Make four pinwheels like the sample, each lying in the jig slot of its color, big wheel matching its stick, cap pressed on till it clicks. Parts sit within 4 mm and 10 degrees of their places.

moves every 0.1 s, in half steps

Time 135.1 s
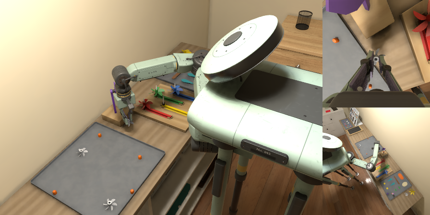C541 R451742512499600500589501546013e537686533

R578480574e588500490
R576480578
R574480579
R570480577
R571478579
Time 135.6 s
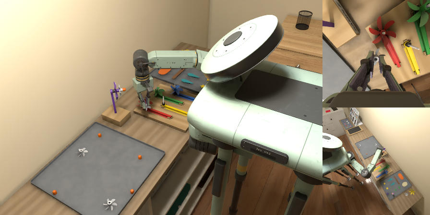C541 R471736533499600500589501547013e560688530

R570480581
R568480582
R568478582
R568478582
R569482583e529498485
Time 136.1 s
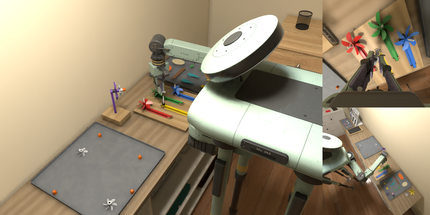C541 R490730555499600499589501547013e572690526

R569486583
R568494582
R563504578
R549518560
R531526537
